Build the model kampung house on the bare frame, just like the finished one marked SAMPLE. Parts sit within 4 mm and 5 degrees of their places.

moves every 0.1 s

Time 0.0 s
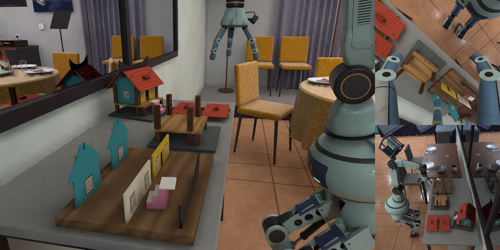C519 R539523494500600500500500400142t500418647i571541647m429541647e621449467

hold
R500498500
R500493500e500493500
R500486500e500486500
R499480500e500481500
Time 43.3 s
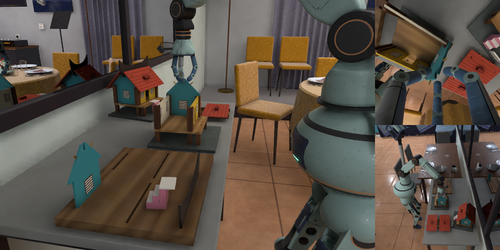C519 R497546525500600500519500598028t500478646i519511647m481511647e552444474

R495468490500498500500
R487477475500496500500
R480483460500494500500
R476491451500492500500
R474496446499489500500
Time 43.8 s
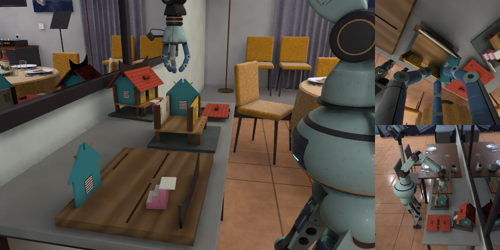C519 R488537506500600501508499600028t500478646i519511647m481511647e553437463

R474501442499485500500
R474503442499482500500
R475505441499478500500
R477506443499475500500
R477508445499473500500
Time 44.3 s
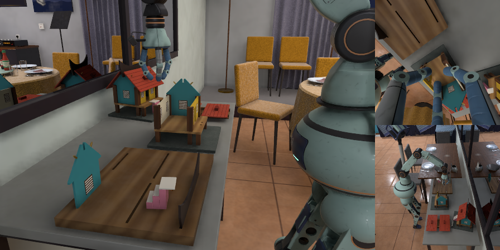C519 R475539475501600500469500595028t500478646i519511647m481511647e547436450

R476509445499470501500
R476510446499469501500
R475511445499469500500
R474512443500469500500
R474512444500471501500
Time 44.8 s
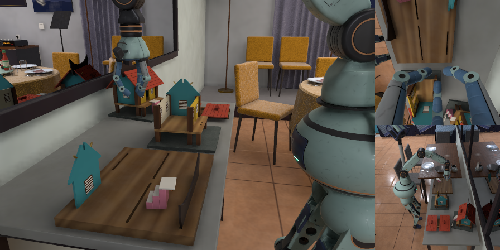C519 R463544448501600500426500567028t500478646i519511647m481511647e538441438

R475511445499474501500
R476511446499477501500
R476512446499481500500
R475514444499484500500
R475513445500487501500
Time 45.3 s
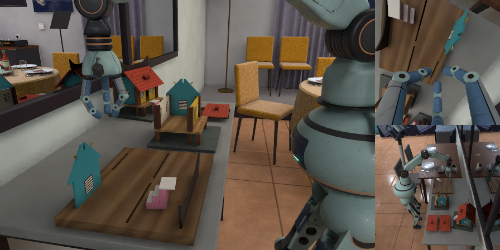C519 R448552415501600500404501529028t500478646i519511647m481511647e528453424

R476512448500490501500
R479511456499493501500
R484511465499496501500
R490510478
R495510490500499500500
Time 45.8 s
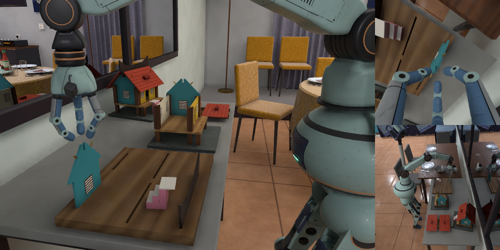C519 R440557397500600500402500521028t500478646i519511647m481511647e521468413

hold
R500502499
hold
hold
hold
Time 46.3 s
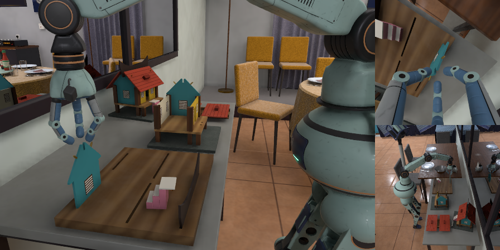C519 R439558396500600500402500520028t500478646i519511647m481511647e520470412

R500513501
R500527501
R501537500
R501538499
R501532500
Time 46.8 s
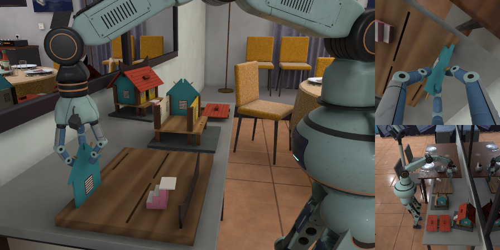C519 R440574396500600500402500520028t500478646i519511647m481511647e518477412

R500521500
R500509500
hold
R500500500
hold
Rt500504501i495498500m504497500
hold
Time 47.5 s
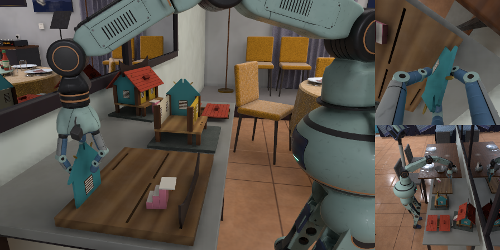C519 R440578396500600500402500520028t500478646i519511647m481511647e517480412

Rt500505500i495497500m505497500
Rt500506500i495497500m505498500
Rt500506500i495497500m505498500
Rt500505500i495497500m505497500
Rt500506500i495497500m505497500
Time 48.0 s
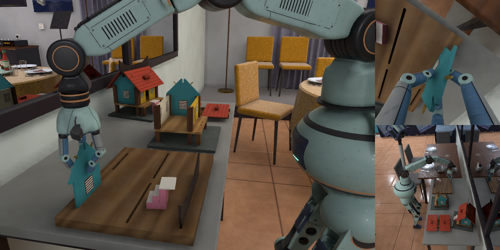C519 R440578396500600500402500520010t500487647i511507647m489507647e517480412

Rt500501499i499499499m505497499
Rt500500499m506496499
Rt500504498i497497498m502498498
Rt500517492i482489489m516490488
Rt500528483i469482475m528482474
